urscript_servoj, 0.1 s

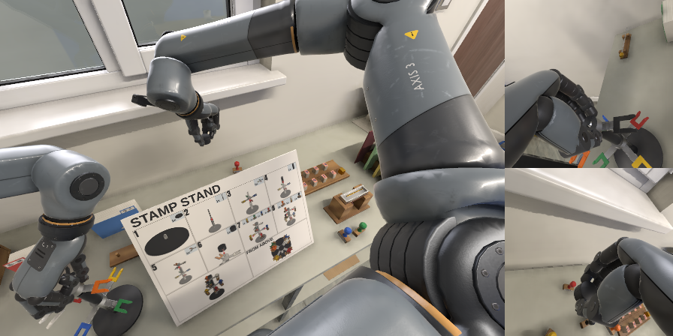R joints 111 57 -106 91 -100 81 -78, 603 -158 257, 0 0 -100, 68 -73 0, 21, tips 17 28 123, 25 66 124, 6 65 124, -14 43 57. L joints 108 60 -114 110 -69 100 5, 382 192 196, -3 4 -100, 57 -82 -5, 17, tips 17 -29 123, 25 -63 124, 6 -62 124, -14 -43 56. Torso joints 616. Base. Camera 121 -40 623, 61 -35 -72, -49 -87 0
servoj([1.9436, 0.9917, -1.8445, 1.5896, -1.7386, 1.4115, -1.3578]) # right
rq_move(200) # right
set_thumb([0.017, 0.028, 0.123]) # right
set_index([0.025, 0.066, 0.124]) # right
set_middle([0.006, 0.065, 0.124]) # right
set_ring([-0.014, 0.043, 0.057]) # right
servoj([1.8835, 1.0486, -1.9825, 1.9241, -1.2067, 1.7420, 0.0803]) # left
rq_move(210) # left
set_thumb([0.017, -0.029, 0.123]) # left
set_index([0.025, -0.063, 0.124]) # left
set_middle([0.006, -0.062, 0.124]) # left
set_ring([-0.014, -0.043, 0.056]) # left
set_torso([0.616])
set_base([0.000, 0.000, 0.0000])

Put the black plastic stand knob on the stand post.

servoj([1.9439, 0.9929, -1.8445, 1.5908, -1.7388, 1.4115, -1.3575]) # right
rq_move(238) # right
set_thumb([0.019, 0.042, 0.119]) # right
set_index([0.024, 0.058, 0.122]) # right
set_middle([0.006, 0.059, 0.122]) # right
set_ring([-0.013, 0.043, 0.057]) # right
servoj([1.8818, 1.0473, -1.9827, 1.9279, -1.2076, 1.7391, 0.0855]) # left
rq_move(250) # left
set_thumb([0.018, -0.043, 0.119]) # left
set_index([0.024, -0.056, 0.122]) # left
set_middle([0.006, -0.056, 0.122]) # left
